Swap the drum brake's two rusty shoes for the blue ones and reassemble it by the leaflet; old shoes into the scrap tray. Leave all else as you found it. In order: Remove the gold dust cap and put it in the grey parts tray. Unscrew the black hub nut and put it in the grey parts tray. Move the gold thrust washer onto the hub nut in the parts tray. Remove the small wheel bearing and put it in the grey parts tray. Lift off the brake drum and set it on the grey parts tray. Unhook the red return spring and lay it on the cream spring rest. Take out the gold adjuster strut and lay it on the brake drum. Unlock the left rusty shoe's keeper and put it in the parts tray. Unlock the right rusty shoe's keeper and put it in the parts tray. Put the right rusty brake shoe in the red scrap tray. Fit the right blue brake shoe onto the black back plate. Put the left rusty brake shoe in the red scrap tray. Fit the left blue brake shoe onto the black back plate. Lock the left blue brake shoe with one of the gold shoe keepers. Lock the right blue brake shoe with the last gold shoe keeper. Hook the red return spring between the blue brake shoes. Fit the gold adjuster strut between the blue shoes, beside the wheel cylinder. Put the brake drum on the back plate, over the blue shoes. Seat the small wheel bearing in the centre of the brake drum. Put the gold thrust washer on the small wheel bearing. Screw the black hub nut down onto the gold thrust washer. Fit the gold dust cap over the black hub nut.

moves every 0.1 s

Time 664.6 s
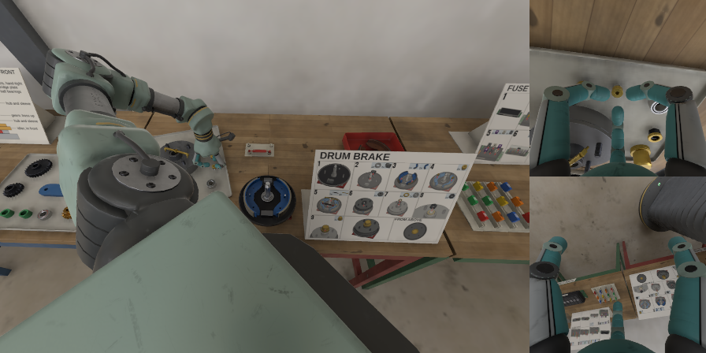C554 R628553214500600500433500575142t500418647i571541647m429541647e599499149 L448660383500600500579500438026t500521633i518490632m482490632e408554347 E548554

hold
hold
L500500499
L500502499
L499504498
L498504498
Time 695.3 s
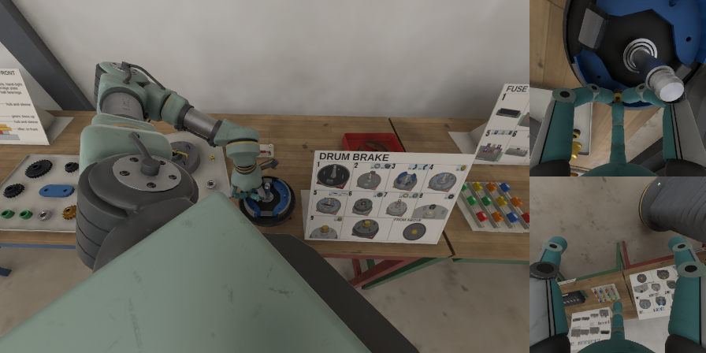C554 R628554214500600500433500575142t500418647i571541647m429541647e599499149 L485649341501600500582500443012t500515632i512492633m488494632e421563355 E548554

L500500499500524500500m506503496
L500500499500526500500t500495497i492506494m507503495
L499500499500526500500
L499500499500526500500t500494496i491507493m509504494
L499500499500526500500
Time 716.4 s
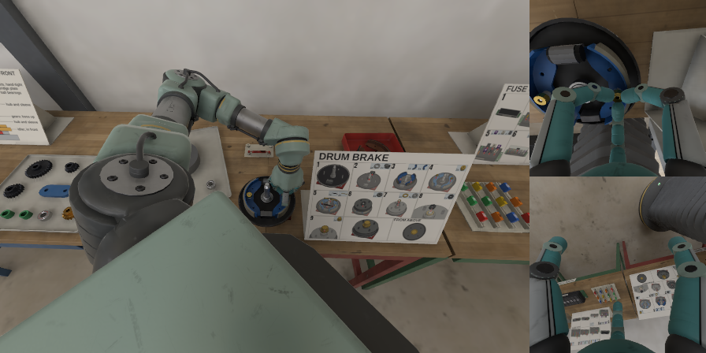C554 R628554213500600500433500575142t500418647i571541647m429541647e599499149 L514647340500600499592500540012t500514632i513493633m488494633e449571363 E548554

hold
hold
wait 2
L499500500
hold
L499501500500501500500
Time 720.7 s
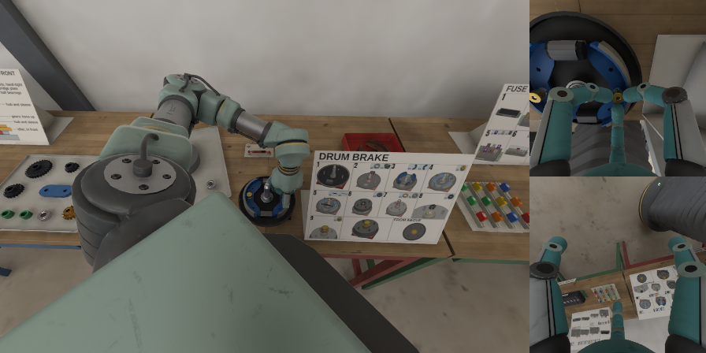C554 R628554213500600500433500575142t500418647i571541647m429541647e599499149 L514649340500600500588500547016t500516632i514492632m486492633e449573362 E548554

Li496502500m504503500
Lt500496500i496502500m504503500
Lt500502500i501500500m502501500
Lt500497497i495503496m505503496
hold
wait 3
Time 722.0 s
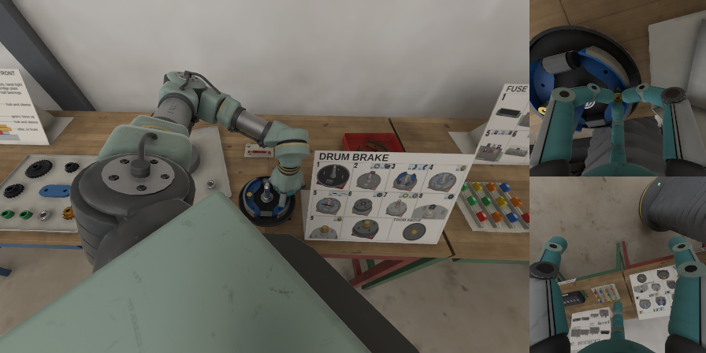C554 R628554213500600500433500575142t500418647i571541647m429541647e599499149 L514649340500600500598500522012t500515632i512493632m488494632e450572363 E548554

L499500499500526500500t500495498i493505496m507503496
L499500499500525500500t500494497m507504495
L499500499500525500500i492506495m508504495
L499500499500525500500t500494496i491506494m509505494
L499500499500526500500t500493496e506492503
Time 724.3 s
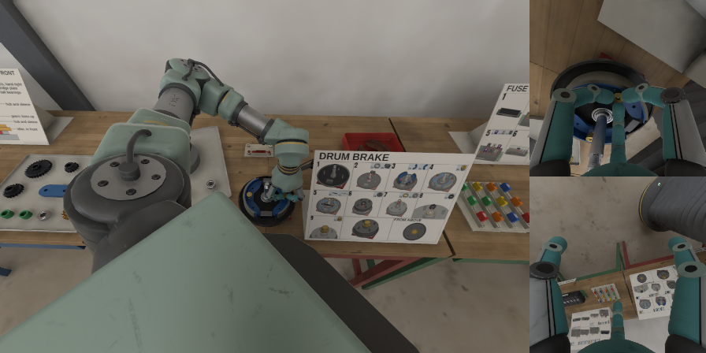C554 R628554213500600500433500575142t500418647i571541647m429541647e599499149 L514648340500600500583500444012t500515633i511492633m488494633e452566364 E548554

L499499499500493500500t500493495i491508493m511503493
L499500499500484500500t500498499i497503498m504501498
L499499499500473500500t500501500i501499500m499500500
L499499500500466500500t500503500i502498500m497499500
L499499500500462500500t500504500i503497500m496499500
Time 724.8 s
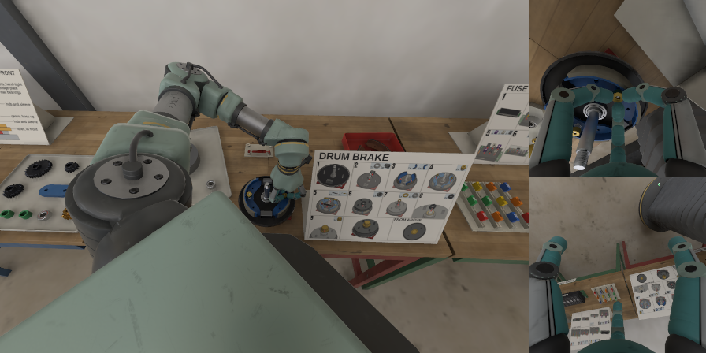C554 R628554213500600500433500575142t500418647i571541647m429541647e599499149 L514648340500600500597500474015t500516633i513491633m487493633e451568364 E548554

L499498500500463500500t500505500i505497500m494497500
L500498499500474500500t500503500i504499500m496497500
hold
L499499499500496500500
hold
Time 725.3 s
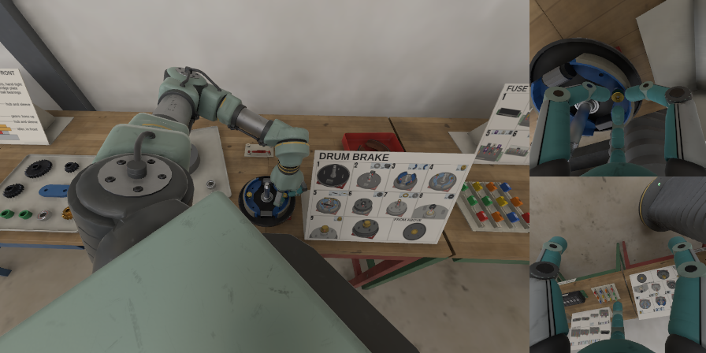C554 R628554213500600500433500575142t500418647i571541647m429541647e599499149 L514648340500600499600500503024t500520633i517490633m482490633e450570363 E548554

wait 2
Lt500495500i496503500m504502500
Lt500494500m505502500
Li496503500m505502500
Lt500496500i495503500m505503500
Lt500501500i495503500m505503500
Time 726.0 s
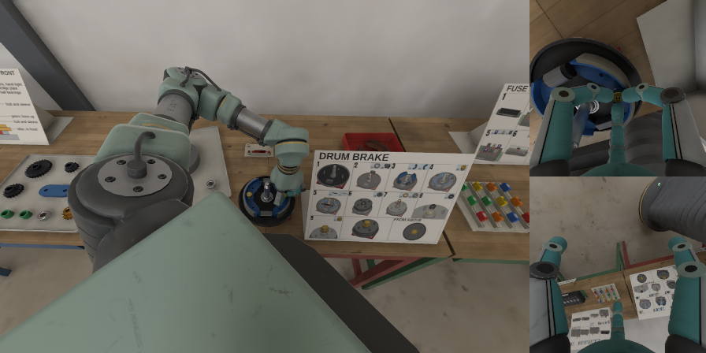C554 R628554213500600500433500575142t500418647i571541647m429541647e599499149 L514648340500600499600500503013t500515633i512493633m487493633e450570363 E548554

Li495503500m505503500
Lt500498499i497502498m503501498
Lt500493496i491504493m508504493
Lt500489493i486507488m513507488
Lm514508488
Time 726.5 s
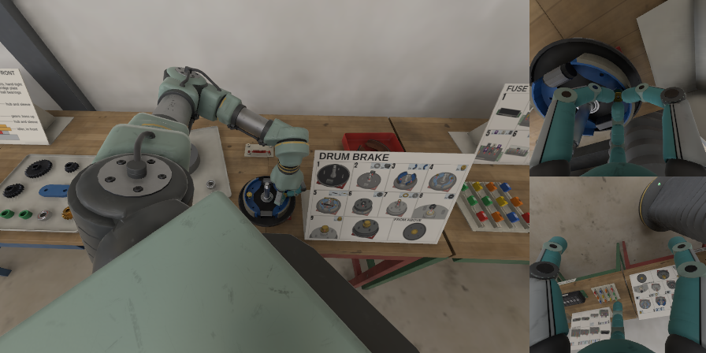C554 R628554213500600500433500575142t500418647i571541647m429541647e599499149 L514648340500600499600500503012t500515632i512493634m488494634e450570363 E548554

Lt500489493i485509487m515509487
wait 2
L499499499500508500500
L499499499500515500500
L500499499500518500500
L499500499500516500500
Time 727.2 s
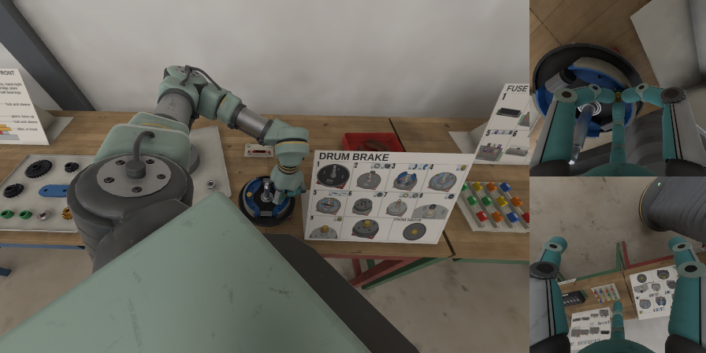C554 R628554213500600500433500575142t500418647i571541647m429541647e599499149 L514648340500600499600500490012t500515633i511493634m488494634e450569363 E548554

L499500499500514499500
L499500499500512499500m516507488
L499500499500510500500
L499500499500507500500i487511488m517506488
L499500499500505500500
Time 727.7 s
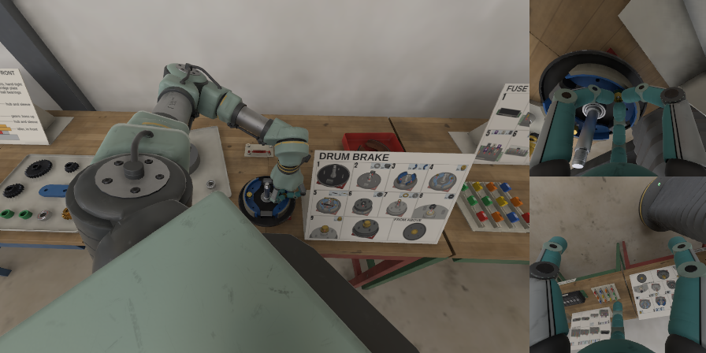C554 R628554213500600500433500575142t500418647i571541647m429541647e599499149 L514648340500600499596500473012t500515633i510492633m487496633e451568364 E548554

L499500499500504500500
L499500499501504500500i488512488m518505487
L499500499501505500500
L499500499500505500500
L499500499500505500500i488513488m518503487
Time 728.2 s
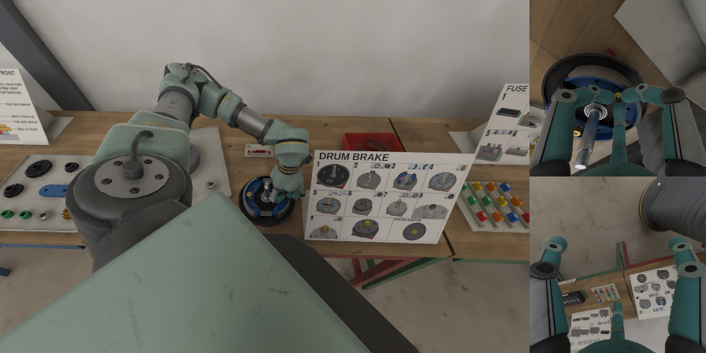C554 R628554213500600500433500575142t500418647i571541647m429541647e599499149 L514648340500600500595500467012t500515633i510491633m487496633e451568364 E548554

L499500499500504500500
L499500499500504500500
L499500499500504500500
L499499499500499500500t500489492i489515488m519502488
hold
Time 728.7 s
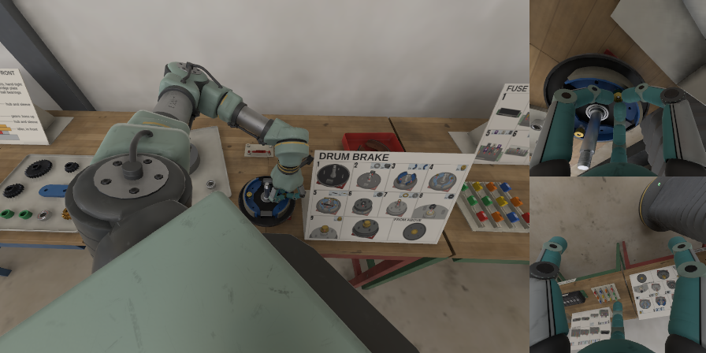C554 R628554213500600500433500575142t500418647i571541647m429541647e599499149 L514648340500600500593500463012t500515633i510491633m487496633e451567364 E548554

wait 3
Lt500488492i489515488m519501488
L499498500
hold
Li490516488
L499497500
hold
L499496500
hold
L499499499500500500500
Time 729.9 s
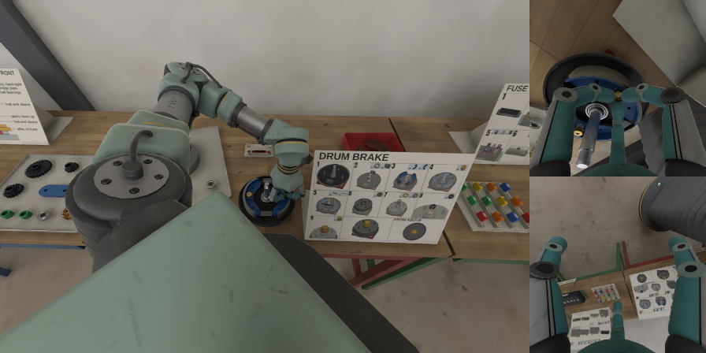C554 R628554213500600500433500575142t500418647i571541647m429541647e599499149 L513648340500600500594500466011t500515633i512494634m489494634e451567364 E548554

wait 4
Lt500488490m518503488
Lt500488491i488512489m516504489
Lt500494496i494506495m508502495
L499498500t500501500i500500501m500500501
Lt500502500i501499500m499499500
Lt500503500i503498500m497498500
Lt500504500i504498500m496498500
Lt500506499i507496499m492496499
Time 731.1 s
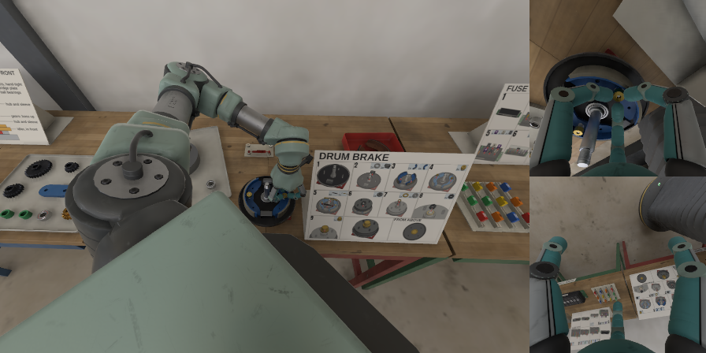C554 R628554213500600500433500575142t500418647i571541647m429541647e599499149 L514648340500600500594500465019t500519633i515492634m486492634e451567364 E548554

Lm494497499
L499499499
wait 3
L499498499t500499500
L499494499
L499488500
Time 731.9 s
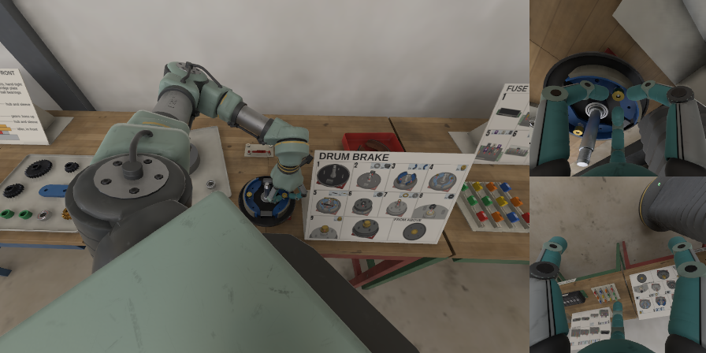C554 R628554213500600500433500575142t500418647i571541647m429541647e599499149 L514647340500600500594500465028t500522632i519489633m481489633e451567364 E548554

L499482502
L500478504
L500477509
L500479513
L500482518
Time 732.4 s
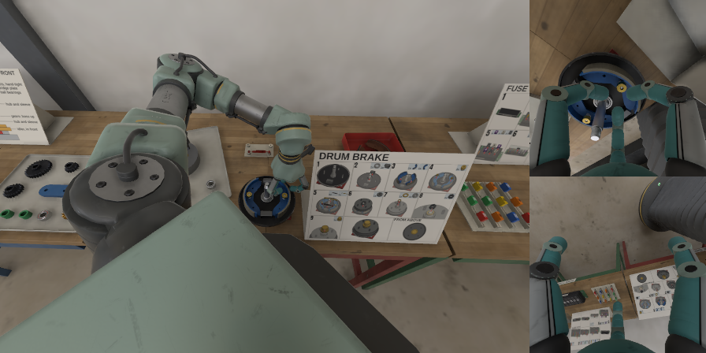C554 R628554213500600500433500575142t500418647i571541647m429541647e599499149 L514639343500600500594500465028t500522632i519489633m481489633e449563365 E548554

L501485521
L500488523
L500490524
L498491524
L497492525
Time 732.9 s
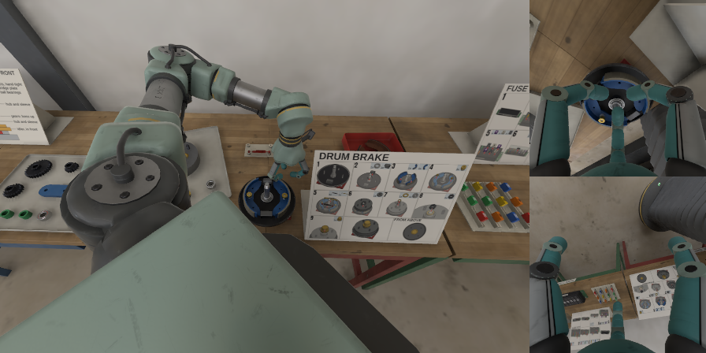C554 R628554213500600500433500575142t500418647i571541647m429541647e599499149 L514634352500600500594500465028t500522632i519489633m481489633e447559365 E548554

L494494524500503500500
L493496524500507500500
L490499523500512500500
L488500523501516500500
L487501523501518499500
